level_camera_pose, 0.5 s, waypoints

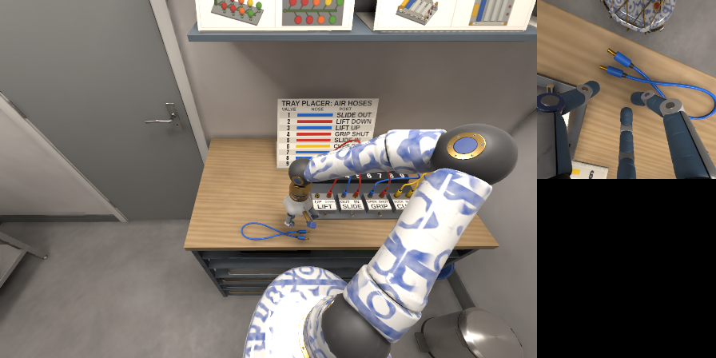R 93 676 381, 1 100 0, -99 1 14, 37, tips 0 -48 146, 13 8 147, -13 8 146. Base. Head 0 50. Camera 738, 0 77 64, 100 0 0
R523669345501600500401501514037t500500500i500500500m500500500 B500500500 E500500

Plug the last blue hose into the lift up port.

R525676340504600500400504497037 E499500
